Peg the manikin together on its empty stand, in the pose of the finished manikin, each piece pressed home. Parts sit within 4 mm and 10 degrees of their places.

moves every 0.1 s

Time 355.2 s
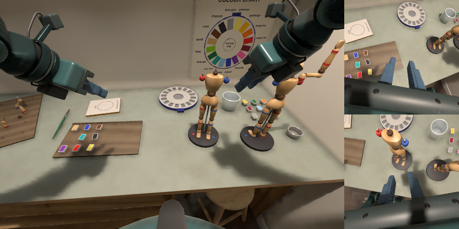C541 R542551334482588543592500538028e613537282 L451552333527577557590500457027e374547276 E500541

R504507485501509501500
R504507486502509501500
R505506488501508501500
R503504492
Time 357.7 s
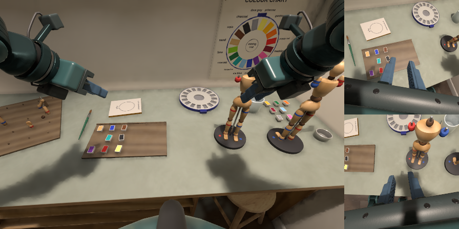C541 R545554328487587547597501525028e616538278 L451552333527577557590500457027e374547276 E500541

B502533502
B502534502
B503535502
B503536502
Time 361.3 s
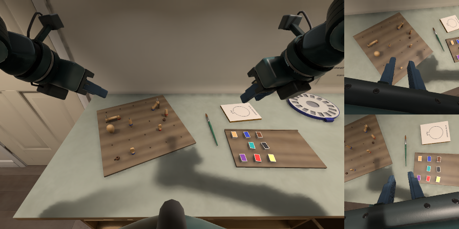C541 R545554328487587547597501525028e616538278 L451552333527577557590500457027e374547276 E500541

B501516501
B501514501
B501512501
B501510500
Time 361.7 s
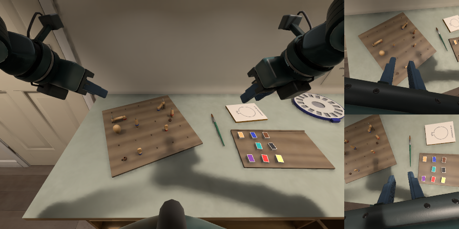C541 R545554328487587547597501525028e616538278 L451552333527577557590500457027e374547276 E500541

B501508500
B501506500
B500504501
hold
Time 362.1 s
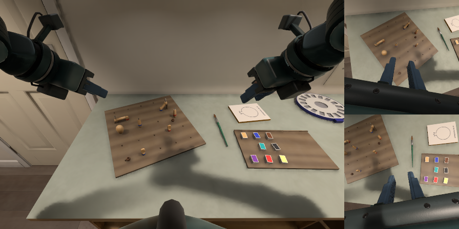C541 R545554328487587547597501525028e616538278 L451552333527577557590500457027e374547276 E500541

hold
hold
hold
hold
hold
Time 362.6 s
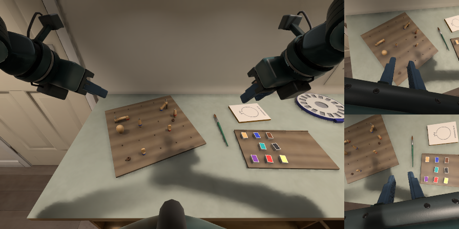C541 R545554328487587547597501525028e616538278 L451552333527577557590500457027e374547276 E500541

R500504500e500504500 L500504500e500504500
R500511500e500511500 L500511500e500511500
R500519500e500519500 L500519500e500518500
R500524500e500523499 L500524500e499524499
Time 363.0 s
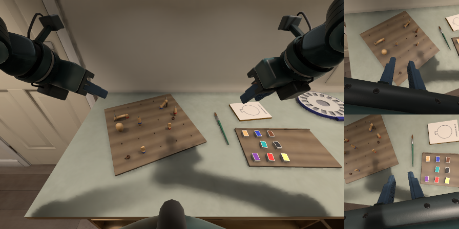C541 R545554328487587547597501525028e616538278 L451552333527577557590500457027e374547276 E500541

R500527500e501525499 L500527500e499525498
R500526500e501523499 L500526500e499523498
R500522500e500522500 L500523500e500521500
R500521500e500522500 L500521500e500522501
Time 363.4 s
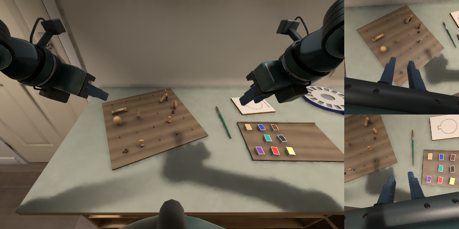C541 R545555328487587547597501525028e616539278 L451554333527577557590500457027e374547276 E500541

R500522500e500523500 L500522500e500523501
R500524500e500523500 L500523500e500524500
R500522500e500523500 L500522500e500523500
R500518500e499520501 L500518500e501520502
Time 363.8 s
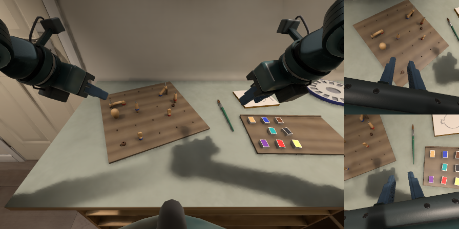C541 R545555328487587547597501525028e616539278 L451553333527577557590500457027e374547276 E500541

R500511500e499514502 L500511500e502515503
Le501506502
L500500500
R500500500
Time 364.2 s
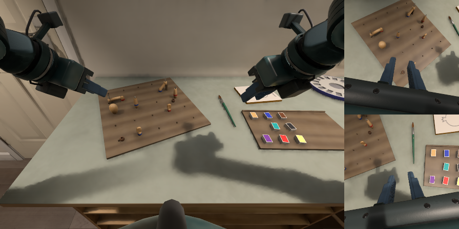C541 R545553328487587547597501525028e615538278 L451551333527577557590500457027e374546276 E500541

hold
hold
L503502506500502500500
L507504513501504499504
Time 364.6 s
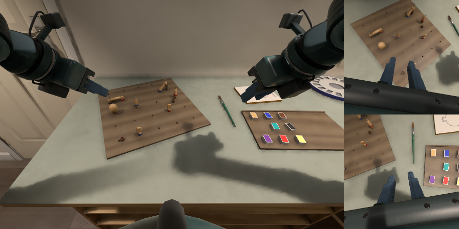C541 R545553328487587547597501525028e615538279 L452552335528577557590500456027e374547277 E500541

L509505517501505499500
L509506516501505499497
L508505517501505499500
L509505518501505499500
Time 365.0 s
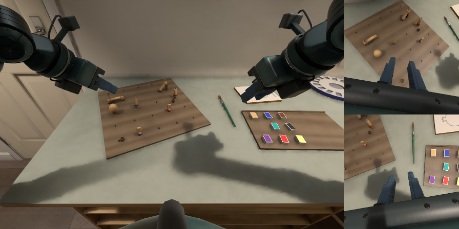C541 R545553328487587547597501525028e615538278 L455554341533576556586499450028e377549280 E500541

L509505520501505499500
L510506522501505499500
L510506524501506499500
L510507524502507499505
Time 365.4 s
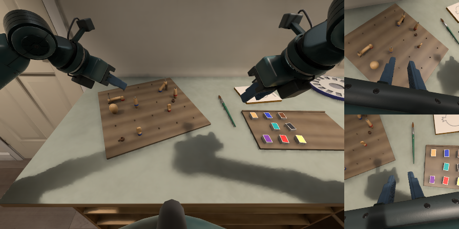C541 R545553328487587547597501525028e615538278 L460556351539575553581499442028e381551284 E500541

L511507525502507499500
L512507526502507499500
L513507527501507499497
L512507528501507499500
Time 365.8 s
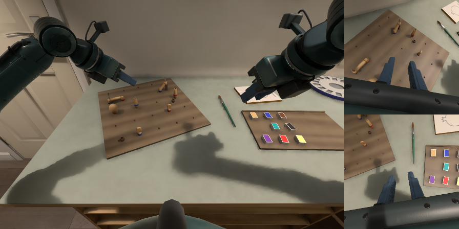C541 R545553328487587547597501525028e615538278 L465560362546573550575499434030e387554290 E500541

L512507528502508499500
L512509529502508498500
L513509529502508498500
L513510528502508499500
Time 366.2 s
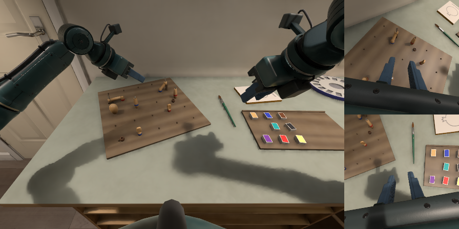C541 R545553328487587547597501525028e616538278 L470563374554571546566499425030e395556295 E500541

L513509527502508499504
L513510527502508498500
L513508527502508498497
L513508527502507499500
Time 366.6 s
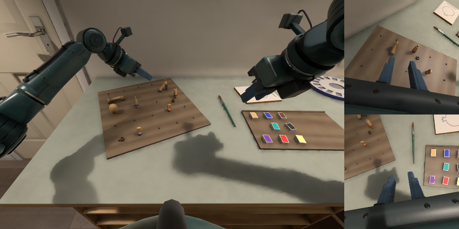C541 R545553328487587547597501525028e616538278 L475567384560569541558499418031e405556301 E500541

L512508525502507499500
L511510523501506499500
L510513522501505499500
L509517519501504499500
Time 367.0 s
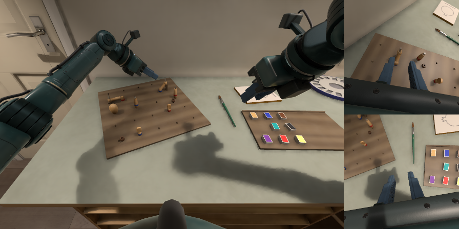C541 R545553328487587547597501525028e615538278 L480571394564568536549499413031e418554307 E500541

L508519513501502500504
L506520508
L505522504500500500497
L505522503
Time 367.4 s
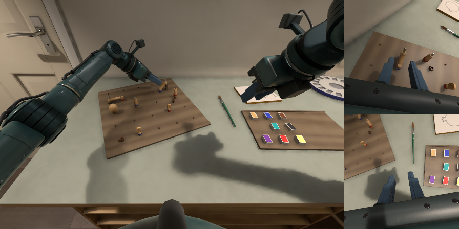C541 R545553328487587547597501525028e615538278 L483581398566567535547500412032e425555308 E500541

L505521502
L505520501
L504519502
L503517502
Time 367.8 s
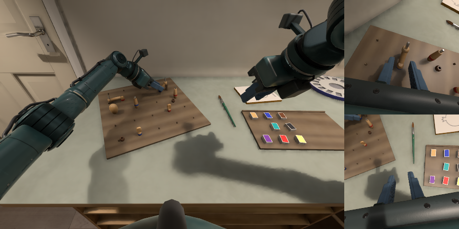C541 R545553328487587547597501525028e615538278 L485588399565567535547500412032e428558308 E500541

L503511502
hold
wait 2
L499500500
hold
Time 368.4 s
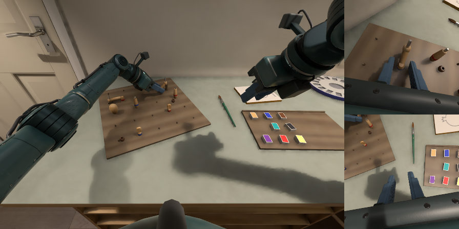C541 R545553328487587547597501525028e616538278 L485591399565567535548500412032e429558308 E500541

L499500501
hold
hold
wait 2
L501501500500500500468
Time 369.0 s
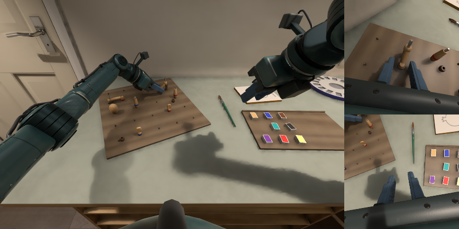C541 R545553328487587547597501525028e616538278 L485591399565567535548500412032e430558308 E500541

hold
L500500500
hold
hold
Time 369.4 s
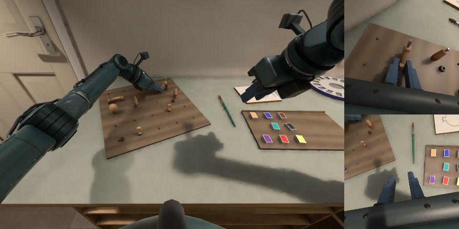C541 R545553328487587547597501525028e616538278 L485591399565567535547500412015e430558308 E500541

hold
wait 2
R496501506500501500500 L499492500
R491501512 L499484501
R489502516499502500500 L499480501e495488502
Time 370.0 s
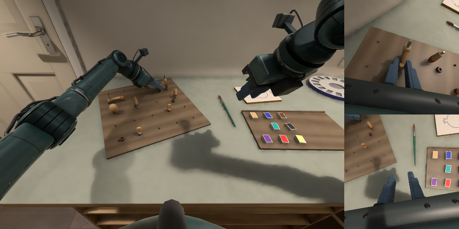C541 R543553330487587547597501525028e614538281 L485588400565567535547500412015e429557308 E500541

R489502516499502500500 L500480499e494489501
R490503516499502500500 L499478498
R489503516499502499500 L500476499
R488504517499503499500 L501475500
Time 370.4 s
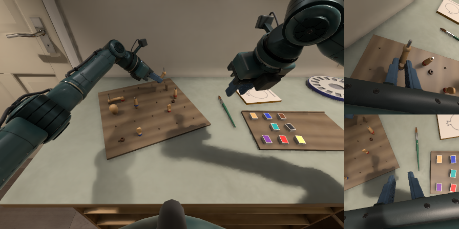C541 R538555338490588546598500521028e608538287 L485578399565567535548500412015e427553309 E500541

R487504519500503500500 L502474501
R487504520500503500500 L500473500
R487504521499503500500 L498473497
R486504521499503500500 L494475489500499500500
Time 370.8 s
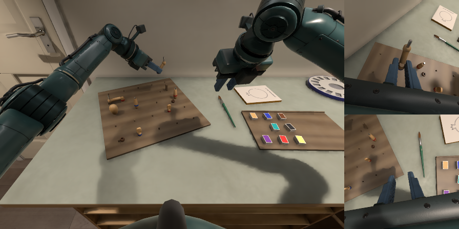C541 R532557347492589545599501516028e601538294 L485567398565567535548500412015e427548310 E500541

R485504522500503500500 L491480480500498500500
R484504522500503500500 L488487472500497500500
R482504522499503500500 L487492469500497500500
R481507522499504500500 L486494468500497500500e462510484
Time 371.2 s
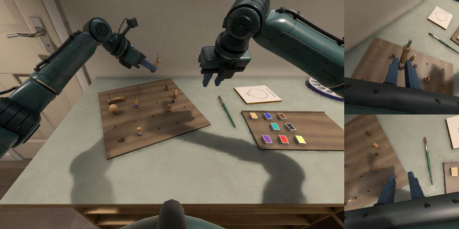C541 R525559356494590544599501512028e592538300 L479561387563567539552501415015e413552305 E500541

R480509521500504500500 L485494469500497500500
R478512519500504500500 L485494469499497500500
R477512518499504500500 L485492469499497500500
R477514517499504500500 L485491469500496500500
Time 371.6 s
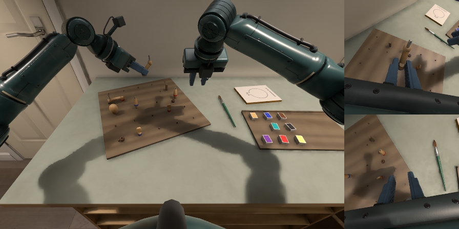C541 R516564364497590543600501506028e581539305 L473558374561567542556501417015e399554298 E500541

R477514516500505500500e474499509 L485491469500496500500
R477513515500505500500 L486492469499497500500
R477512515500504500500 L486493470499497499500
R477513513499504500500 L486494471500497499500
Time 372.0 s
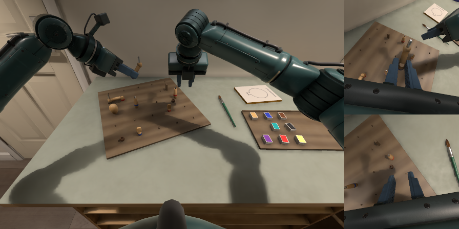C541 R507569371500591542600501499028e570539309 L467554361559567545561500421015e389555291 E500541

R478514512499504500500 L487494472500497500500
R480515513500503500500 L488494472500497500500
R484517513500502500500 L489494474500497500500
R489519511500502500500 L489495475499497500500e484493482
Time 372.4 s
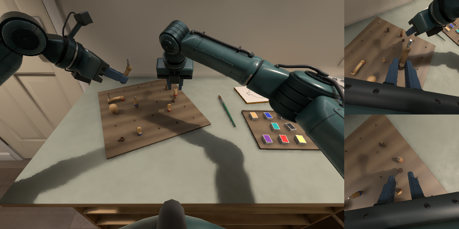C541 R499576376502591541600500495028e559541310 L462552350556567549565501424015e381554283 E500541

R494520509 L490494477499498500500e485492483
R498520508 L490495478500498500500
R500520507 L490497479500498500500
R500519506 L491497480500498500500
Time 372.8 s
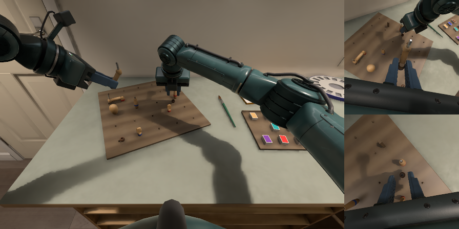C541 R498585379502591541600500494028e555544310 L457550340555567550567500426015e374552275 E500541

R500519505 L492497482500498500500
R500519505 L492497483500498500500
R500517505 L492497485499498500500
R499510503 L495498490
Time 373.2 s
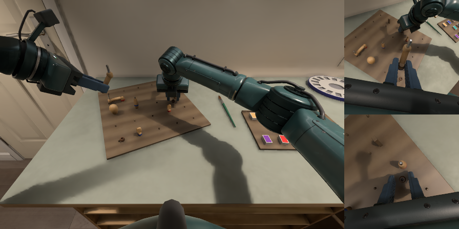C541 R498592381502591541600500494028e554548310 L454549334553567552570500428015e370550269 E500541

hold
R500501500
hold
hold
R501500501
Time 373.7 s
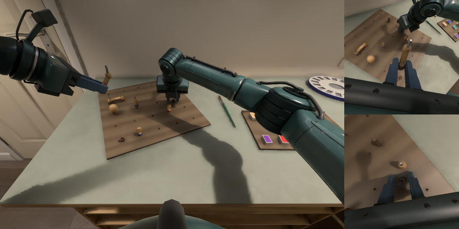C541 R498593381502591541600500494028e554549310 L454549333553567551570500428015e370549268 E500541

R501501501
R501503501
R501504500
hold
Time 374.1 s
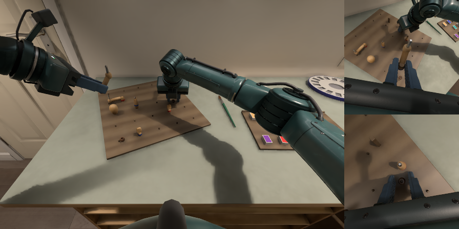C541 R498594382502591541600500494028e554549310 L454549333553567551570500428015e370549268 E500541

R500501500
hold
R500500500500500500472
hold
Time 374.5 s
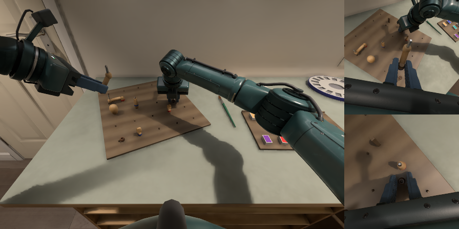C541 R498594382502591541600500494017e554549310 L454549333553567551570500428015e370549268 E500541

hold
hold
hold
hold
R499491499
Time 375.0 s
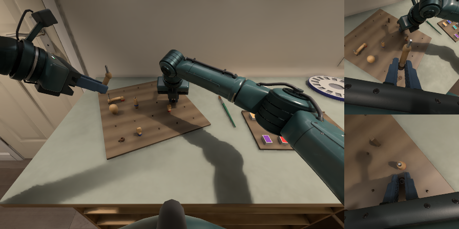C541 R498594382502591541600500494014e554549310 L454549333553567551570500428015e370549268 E500541

R499481497
R498476496
R499476495
R500475496e503484501
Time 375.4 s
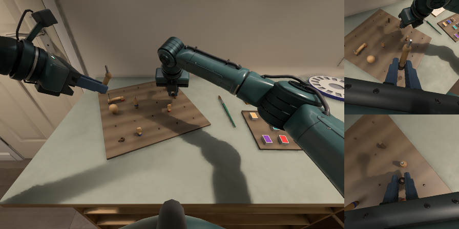C541 R498584380502591541600501494014e554546310 L454549333553567551570500428015e370549268 E500541

R501473496
R505472493
R509473487
R515479482500499500500
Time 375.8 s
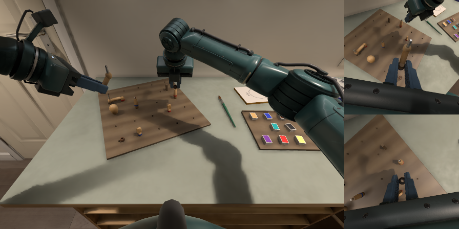C541 R500573376502591542600501494014e558540310 L454549333553567551569500428015e370549268 E500541

R520484478500498500500
R525488475499498500500
R527488472499498500500
R527488470499498500500
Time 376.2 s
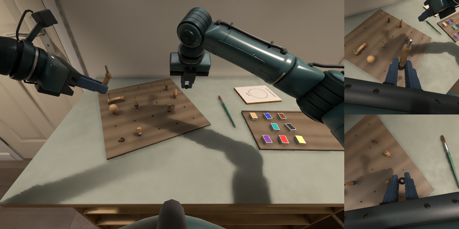C541 R511567365500591542600501498014e571540308 L454549333553567551569500428015e370549268 E500541

R528488469499498500500
R528488469499498500500e534496488
R528488471500498500500
R526486473500498499500e530492487
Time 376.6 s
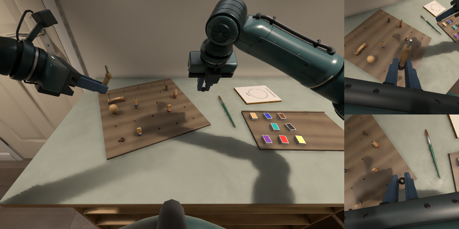C541 R522562352499591542600501500014e586539303 L454549333553567551569500428015e370549268 E500541

R525487474499498499500e529486484 Le499498499
R524487474499498500500e528486483
R524489475
R523490477499498500500
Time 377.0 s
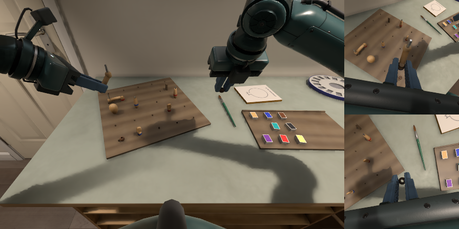C541 R532556341498591542600501503014e598534296 L454548333553567551570500428015e369548268 E500541

R521491478e523492482
R519492480500499500500e521487481
R517491481500499500500e520490482
R517491482499498500500e517495483 Le500501500
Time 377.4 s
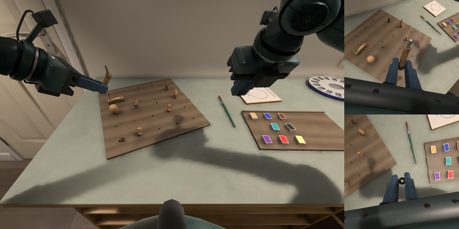C541 R540553333497591542600501505014e607531288 L454549333553567551570500428015e369549268 E500541

R517491482
R517491482500499500500
R515491484500499500500
R509495490 L500500500
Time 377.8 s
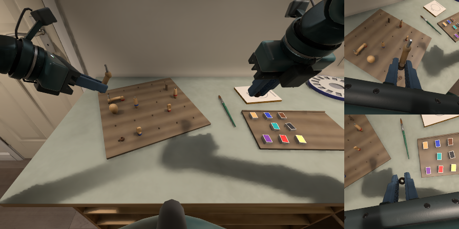C541 R547548326496591541600501507014e613529281 L454548333553567552570500428015e369549268 E500541

hold
hold
hold
R500500500
R500497500e500496500 L500497500e500497500
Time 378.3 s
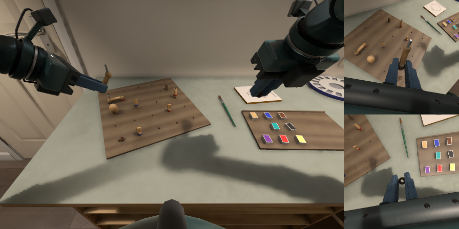C541 R547548326497591541600501507014e613529281 L454549333553567551570500428015e370549268 E500541

R500491500e500490500 L500491500e500491500
R500484500e500484500 L500483500e500484500
R500478500e500480501 L500478500e501480501
R500473500e499476501 L500473500e501477502
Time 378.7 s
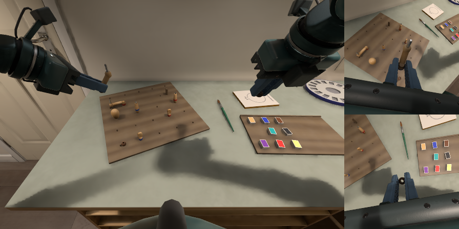C541 R547548326496591541600501507014e613531281 L454548334553567551569500428015e370550268 E500541

R500474500e499476501 L500474500e501476502
R500477500e500477500 L500477500e500477500
R500478500e500477500 L500478500e500478500
R500478500e500477500 L500478500e500477500
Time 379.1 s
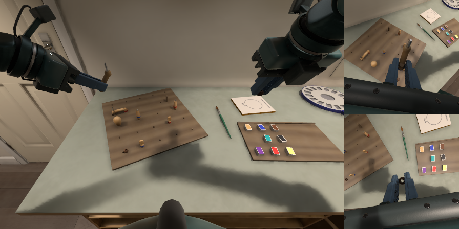C541 R547547326497591541600501507014e613530281 L454547333553567551570500428015e370550269 E500541

R500479500e500478500 L500478500e500478500
R500478500e500478500 L500478500e500477500
R500478500e500479500 L500479500e500478500
R500480500e500480500 L500480500e500480499
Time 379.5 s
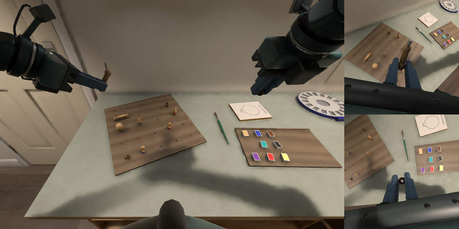C541 R547547326497591541600501507014e613530281 L454547333553567551570500428015e370550269 E500541

R500478500e500478500 L500478500e500479500
R500478500e500477500 L500478500e500478500
R500480500e501478499 L500479500e499478499
R500485500e501481499 L500485500e499480497
